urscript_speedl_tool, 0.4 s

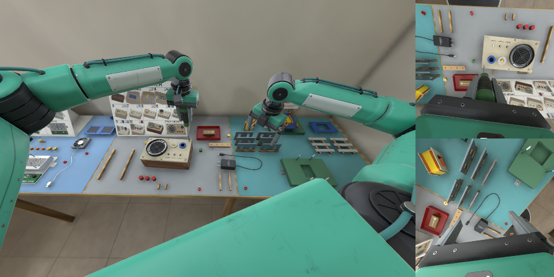R 221 425 396, 0 100 0, 64 0 -77, 110. L -93 382 444, -1 100 -4, -99 -1 16, 29. Base. Head -20 49. Camera 610, 0 75 66, 100 0 0

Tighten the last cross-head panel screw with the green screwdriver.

speedl(in_tool([0.000, 0.001, 0.000, 0.00, 0.00, 0.00]), a=5) # right
rq_move(0) # right
speedl(in_tool([-0.003, -0.008, -0.006, 0.10, 0.01, -2.03]), a=5) # left
rq_move(255) # left
set_base([0.000, 0.000, 0.000])
set_head([0.00, 0.00])
